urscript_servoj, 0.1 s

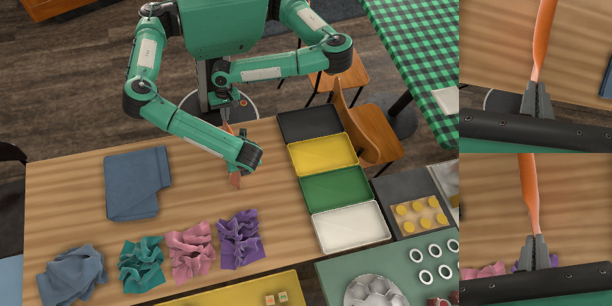R joints 103 16 -109 72 -62 89 -130, 640 -65 233, -26 0 -97, -2 100 0, 3. L joints 108 7 -102 117 -93 78 112, 427 -66 232, 26 0 -97, 2 -100 0, 3. Torso joints 657. Base. Camera 1034 -239 1293, -39 13 -91, 25 97 3
servoj([1.7954, 0.2806, -1.8975, 1.2616, -1.0812, 1.5505, -2.2633]) # right
rq_move(249) # right
servoj([1.8896, 0.1227, -1.7862, 2.0488, -1.6196, 1.3652, 1.9461]) # left
rq_move(249) # left
set_torso([0.657])
set_base([0.000, 0.000, 0.0000])

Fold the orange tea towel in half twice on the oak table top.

servoj([1.8205, 0.3204, -1.9061, 1.3342, -1.0669, 1.5403, -2.1311]) # right
rq_move(248) # right
servoj([1.8885, 0.1807, -1.7709, 2.0991, -1.6234, 1.3403, 1.8418]) # left
rq_move(247) # left
set_torso([0.658])
set_base([0.000, 0.000, 0.0001])
